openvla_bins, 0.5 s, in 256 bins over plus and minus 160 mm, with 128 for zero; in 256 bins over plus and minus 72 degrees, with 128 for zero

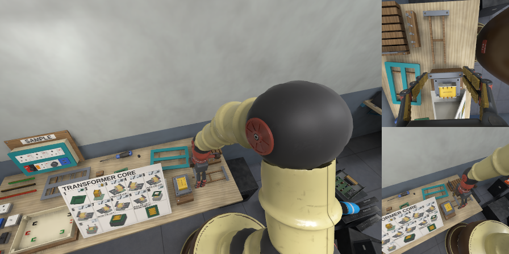R 29 247 810, -6 67 74, 25 73 -64, 95. Base. Camera 1674, 0 -66 -75

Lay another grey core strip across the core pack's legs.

73 139 115 128 128 128 177 128 128 128
